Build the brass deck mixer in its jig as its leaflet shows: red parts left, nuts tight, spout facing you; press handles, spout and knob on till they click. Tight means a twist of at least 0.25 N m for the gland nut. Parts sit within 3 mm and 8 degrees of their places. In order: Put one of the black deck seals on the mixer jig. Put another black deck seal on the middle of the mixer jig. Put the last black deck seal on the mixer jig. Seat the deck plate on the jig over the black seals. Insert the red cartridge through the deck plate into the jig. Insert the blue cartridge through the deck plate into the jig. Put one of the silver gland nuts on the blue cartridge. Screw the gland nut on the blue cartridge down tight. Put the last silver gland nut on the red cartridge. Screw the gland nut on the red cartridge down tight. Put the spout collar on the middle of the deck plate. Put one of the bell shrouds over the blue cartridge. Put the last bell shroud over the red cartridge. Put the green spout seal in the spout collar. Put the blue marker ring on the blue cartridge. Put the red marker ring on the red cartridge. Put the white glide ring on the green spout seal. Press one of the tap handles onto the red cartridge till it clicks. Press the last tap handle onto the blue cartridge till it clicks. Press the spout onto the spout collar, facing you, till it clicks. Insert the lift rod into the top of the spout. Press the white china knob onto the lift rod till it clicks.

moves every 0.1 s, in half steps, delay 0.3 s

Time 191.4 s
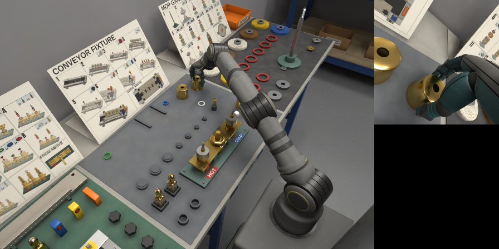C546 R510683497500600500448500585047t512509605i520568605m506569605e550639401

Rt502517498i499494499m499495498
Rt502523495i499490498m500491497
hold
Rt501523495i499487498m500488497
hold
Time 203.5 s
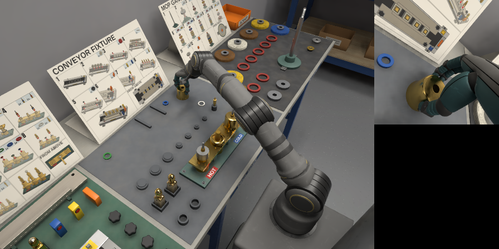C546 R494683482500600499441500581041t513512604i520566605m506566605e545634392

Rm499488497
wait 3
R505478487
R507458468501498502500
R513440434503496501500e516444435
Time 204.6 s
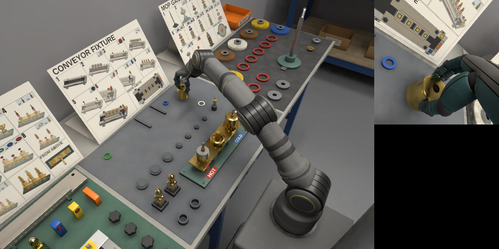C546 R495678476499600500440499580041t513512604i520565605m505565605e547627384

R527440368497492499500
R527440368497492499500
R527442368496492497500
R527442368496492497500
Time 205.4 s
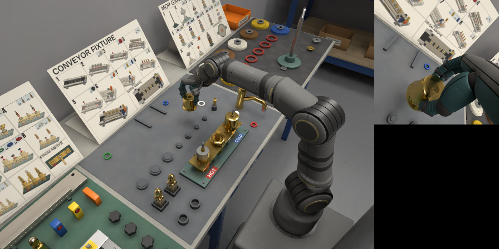C546 R502659436500600500434500575041t513512604i520565605m505565605e582610364

R528438370500492500500
R528452366500492500500
R528470366499492498500
R525492378499494498500
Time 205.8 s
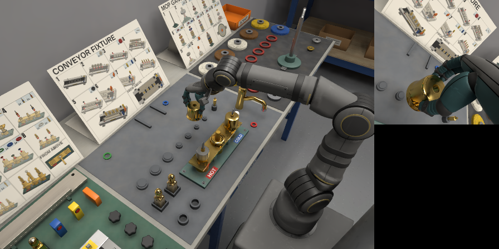C546 R506650416499600500431500573041t513512604i520565605m505565605e599612367

R520506396499494498500
R514510430
hold
hold
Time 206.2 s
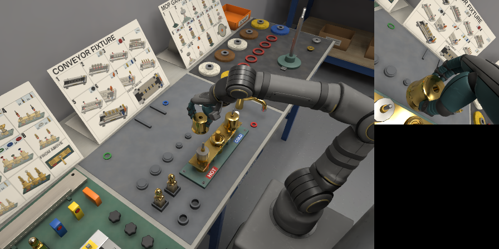C546 R510646395499600500428499570041t513512604i520565605m505565605e607614366

hold
hold
hold
R499510503
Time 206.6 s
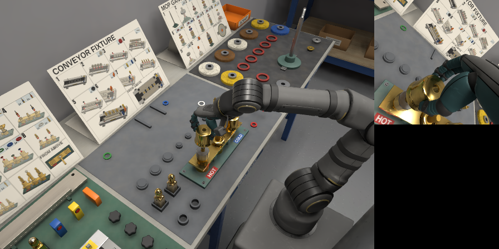C546 R511647388500600500427500569041t513512604i520565605m505565605e609615366

R499524503
R501544502
R500558500
R500556500
R500550500e504502505
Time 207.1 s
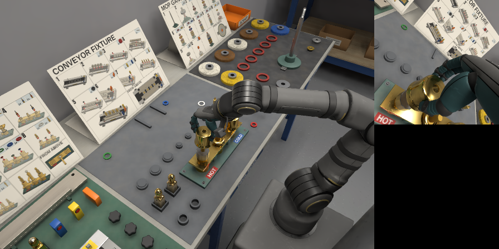C546 R511650388500600500427500569041t513512604i520565605m505565605e609615365

R500548500
R499550503
R499558503
R499560503
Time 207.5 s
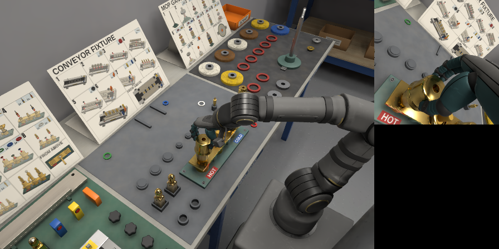C546 R511659388500600500427500569041t513512604i520565605m505565605e610615365

R501546502
hold
Rt503522495i498488498
hold
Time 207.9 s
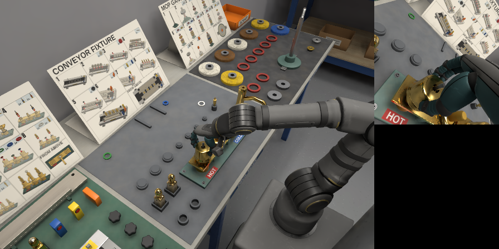C546 R511668388500600500427500569041t513512604i520565605m505565605e610615365

hold
hold
hold
R498500501t500523495m501489497
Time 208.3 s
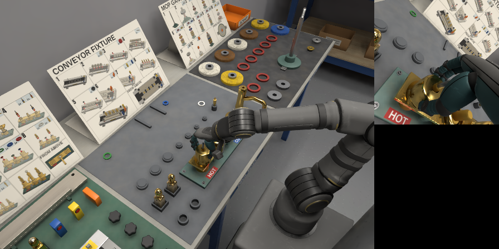C546 R511669388500600500427500569041t514512604i520565605m505565605e610615365

hold
hold
R499502503t500517497i499491499m500491498
R499502503t500506500i500497500m500497500
Rt501500500i500501500m499500500
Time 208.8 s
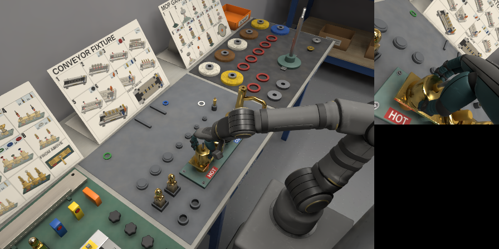C546 R511669388500600500427500569041t513512604i520565605m506565605e610615365

Rt501499500i500502500m500501500
Rt501499500i500502500m500502500
Rt500498500i500502500m500503500
Rt500495500i500505500m500506500
Rt499494500i500505500
Rt499497500m500504500
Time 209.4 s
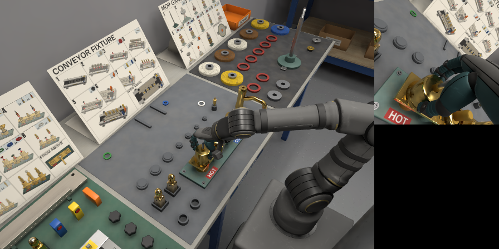C546 R511669389500600500427500569045t514509604i520567605m505567605e610615365

Ri500502500
hold
hold
R498468501
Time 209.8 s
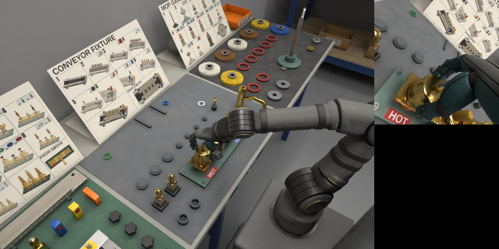C546 R511669389500600500427500569055t513505605i520573605m505573605e610615365

R498438501
R500410500
R501406502
R501428502
Re497500508
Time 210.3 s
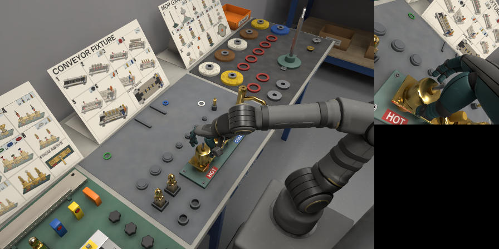C546 R511662388500600500427500569055t513505605i520573605m505573605e610615365

hold
hold
hold
hold
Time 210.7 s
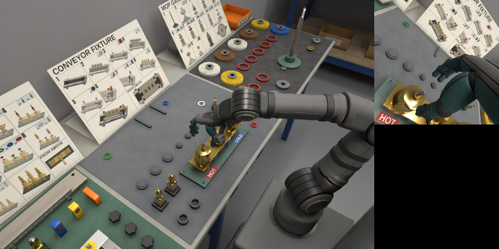C546 R511653388500600500427500569055t513505605i520573605m505573605e610615366

hold
Rt500499500i499503500m500496499
Rt500494500i497508500m499482492
Rt500488500i495513500m499470476
Rt500486499i495513499m500469466
Ri495508498m501481466
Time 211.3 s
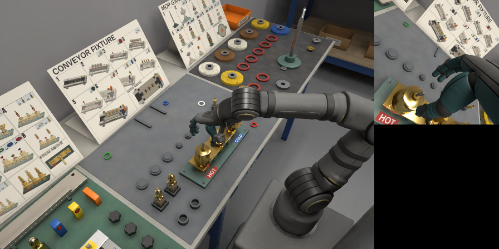C546 R511653388500600500427500569055t513505605i520574605m505571605e610615366

hold
hold
Rm500500497
R496498502t500502500i500493501
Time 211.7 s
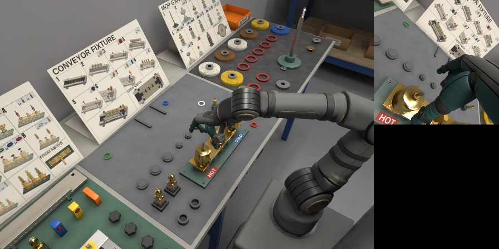C546 R511653388500600500427500569059t513491604i514588604m505537569e610615366

R486490504500498500500t500507501i500487495m500500499
R469486505500496500500t500510498i500484490
R436498510500490500500t500513492i500487487
R405518514500484500500t500513487i501490491
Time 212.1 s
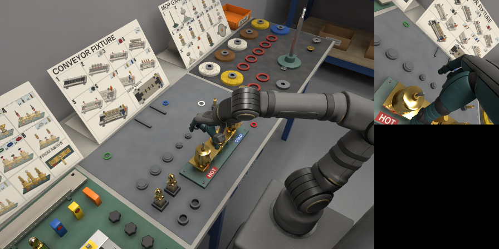C546 R510653389500600500427500569054t513493604i513581604m505537563e609615366

R381540518500480500500t500510488i500497496
R371552521500478500500t500507493i500497499
R369560522501478502500t500503497
R369562522501478502500t500501500i500499500
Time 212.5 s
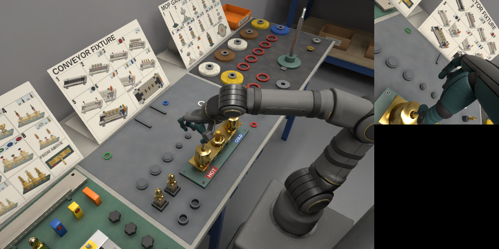C546 R499654390500600500423501564031t513508594i513567592m505537562e598611365

R369564522502478504500t500503499i501496499m500500499
R368564524502478504500t500502500i500499500m500499500
R368564524502478504500m500499500
R368564524499478503500m500500501
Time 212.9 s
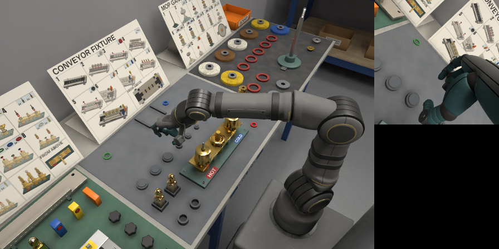C546 R478663393501600499416501554027t513512591i513565592m505537562e577610360

R369566522499476503500i500501500
R369566522499476503500
R369566522499476503500
R371564521499478503500
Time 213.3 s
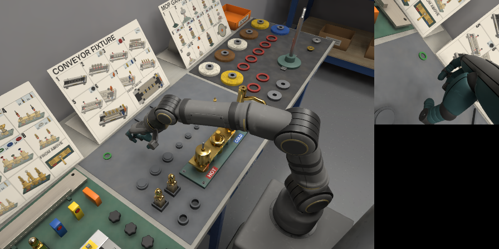C546 R458673397501600500410501544025t513513591i513565592m505536563e554616358

R383560519499480503500
R402550517499484503500
R435534513499488503500
R464518508
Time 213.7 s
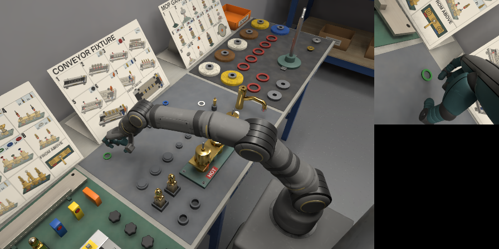C546 R438683400501600500405501532025t513513591i513565592m505537563e536631365

R486506504
hold
hold
hold
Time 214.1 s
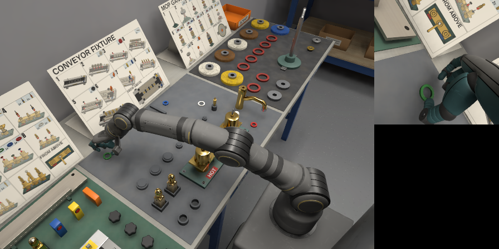C546 R430687402501600500404501528025t513513591i513565592m505537563e529641370

hold
hold
R503498501
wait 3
R501510502
